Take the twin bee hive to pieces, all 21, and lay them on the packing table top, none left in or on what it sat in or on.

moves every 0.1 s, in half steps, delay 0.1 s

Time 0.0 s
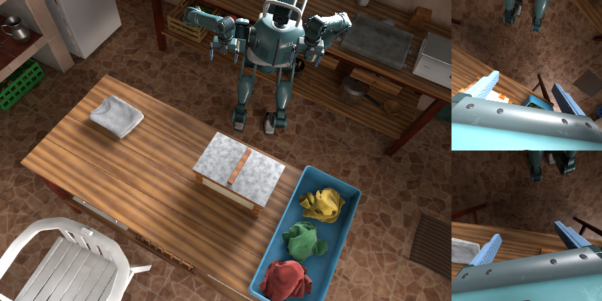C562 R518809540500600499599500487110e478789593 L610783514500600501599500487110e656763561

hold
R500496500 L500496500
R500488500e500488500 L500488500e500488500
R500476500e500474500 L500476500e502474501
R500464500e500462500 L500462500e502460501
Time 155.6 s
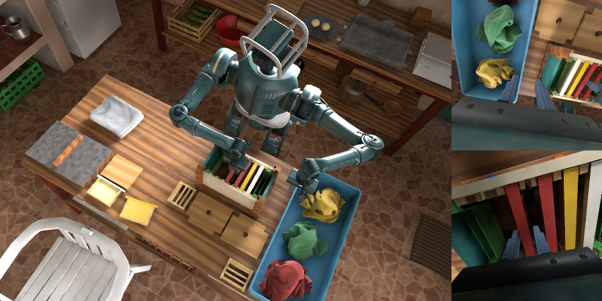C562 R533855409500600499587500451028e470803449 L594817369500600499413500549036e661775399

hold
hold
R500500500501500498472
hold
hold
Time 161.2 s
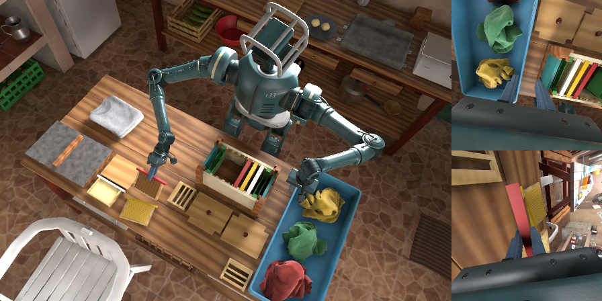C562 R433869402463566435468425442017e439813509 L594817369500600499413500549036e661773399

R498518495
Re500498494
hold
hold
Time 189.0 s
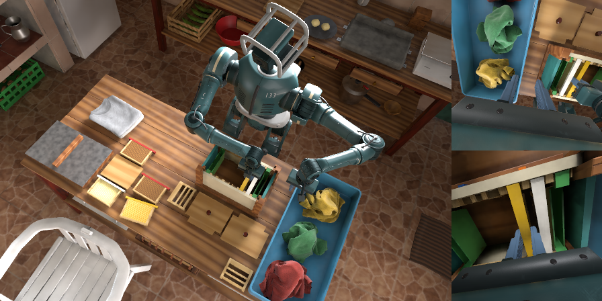C562 R550853400500600499587500451017e487801441 L594817369500600499413500549036e661773399

R499450502
R500436500
R499430497
R501430498
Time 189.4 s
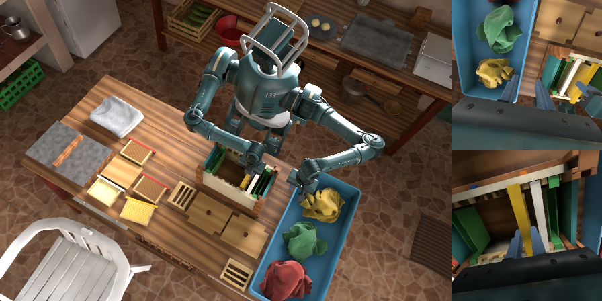C562 R550843400500600499587500451017e487797440 L594817369500600499413500549036e661773399

R500428500e501452498
R500426500e499440502
R500426500
R502426501e505436504
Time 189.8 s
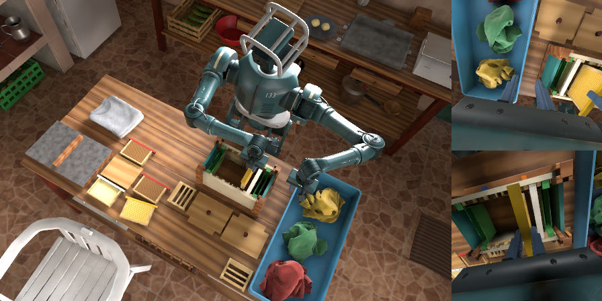C562 R550828400500600499587500451017e487787440 L594818369500600499413500549036e661773399

R501426503
R477446515498502499500e475456514
R450470526496504499500
R424484535494508498500
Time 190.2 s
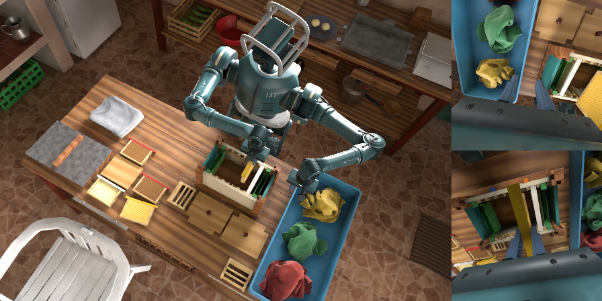C562 R545815403500600498587499450017e483775443 L594817369500600499413500549036e661773399

R413494544494510498500
R410498545494510498500
R411500543496508499500
R413500542496508499500
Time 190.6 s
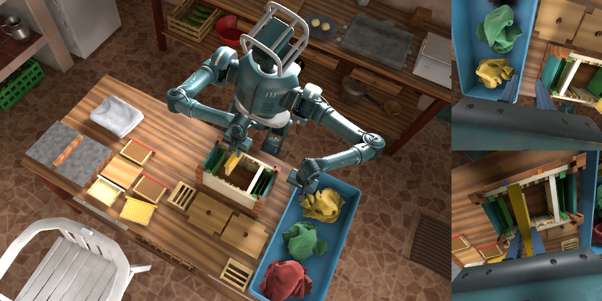C562 R529814411502600493584495445017e469776451 L594817369500600499413500549036e661773399

R413498542496510499500
R413498542494510498500
R411498543494510498500
R409498542494510500500
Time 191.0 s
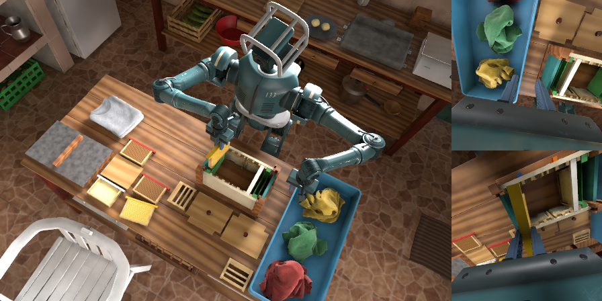C562 R511814419503599489580491440017e453779465 L594817369500600499413500549036e661773399

R409498542494510500500
R410500545494508498500
R409500547496508499500
R412500546496510499500
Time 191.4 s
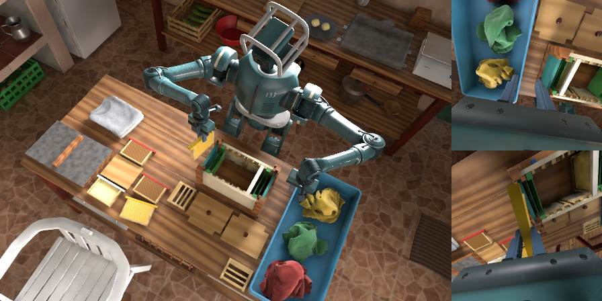C562 R492814429503599485576488436017e441783484 L594817369500600499413500549036e661773399

R413500542494510500500
R413500544494510500500
R418500541494508498500
R447498527
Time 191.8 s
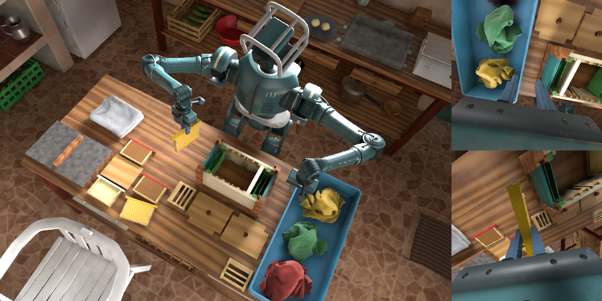C562 R474815438503598481571484431017e435786505 L594817369500600499413500549036e661773399

R481498510
R500498500
hold
hold
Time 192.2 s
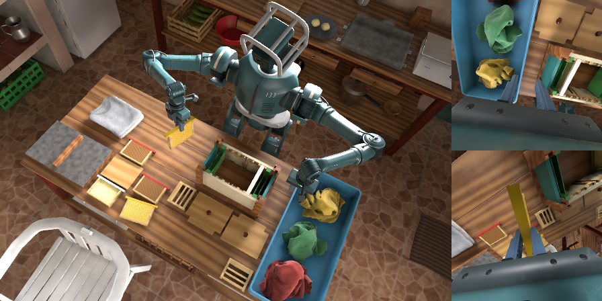C562 R470814440503598480570483430017e435787514 L594817369500600500413500549036e661773399

hold
R464500516496506500500
R427502534494510500500
R411508547491514496500
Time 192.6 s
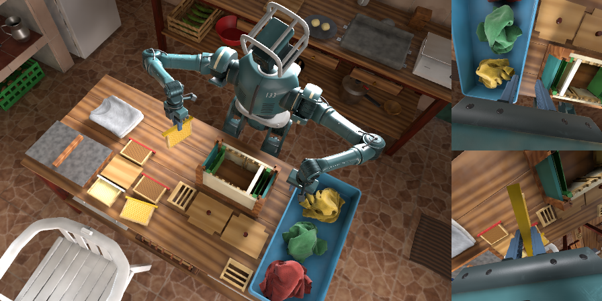C562 R465815442502598478568482429017e435787516 L594818368500600500413500549036e661773399

R418516548487520495500
R432528545484524496500
R446534539482528497500
R461540534481530495500
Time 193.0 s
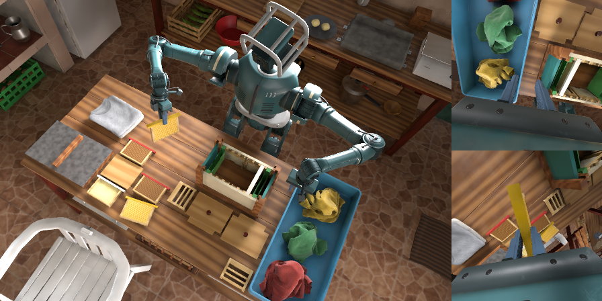C562 R449819452501595468557473422017e439788538 L594817369500600499413500549036e661773399

R473542530481530495500e540496580
R479544528481530495500
R479544526481530495500
R479542526481528493500e541492556
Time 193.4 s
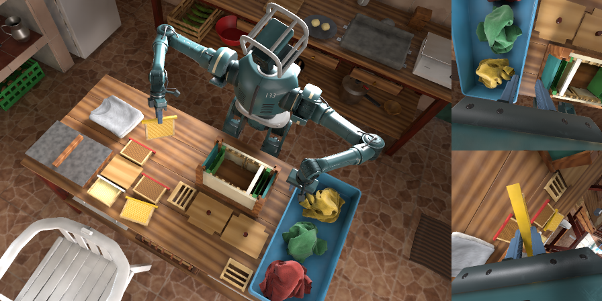C562 R443829458496589455537460417017e448787556 L594817369500600500413500549036e661774399

R479542526481528493500
R479540526481528495500
R479544528481530495500
R479546528481530495500
